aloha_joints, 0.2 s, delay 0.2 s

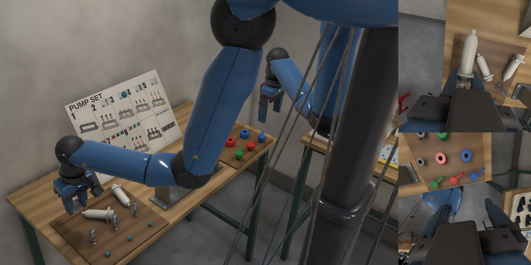R joints 31 -15 122 0 -107 -31, 300 -350 982, 0 0 -100, 0 -100 0, 94. L joints 25 8 85 5 -84 -27, 487 384 915, 17 -1 -98, -4 -100 0, 33. Torso joints 845. Base. Camera -291 771 1710, 53 -64 -55, -76 -65 2
[0.431, 0.139, 1.485, 0.079, -1.469, -0.471, 0.35, 0.547, -0.259, 2.122, 0.000, -1.863, -0.547, 1.00, 0.845, 0.000, 0.000, 0.000]

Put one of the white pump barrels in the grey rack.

[0.422, 0.127, 1.508, 0.074, -1.475, -0.461, 0.29, 0.569, -0.257, 2.116, 0.005, -1.861, -0.567, 1.00, 0.845, -0.012, -0.033, 0.000]
